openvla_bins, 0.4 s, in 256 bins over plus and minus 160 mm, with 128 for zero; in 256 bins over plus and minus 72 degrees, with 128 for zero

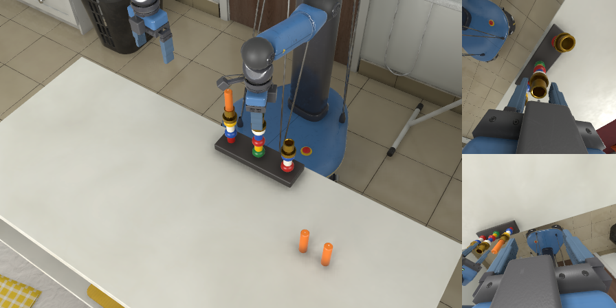R -198 -272 1369, 4 62 78, -74 -50 44, 94. L 73 -96 1401, 5 61 79, -18 78 -60, 45. Camera 1217, -4 -62 -78

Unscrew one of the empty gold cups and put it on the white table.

128 128 128 128 128 128 255 128 128 128 130 157 166 121
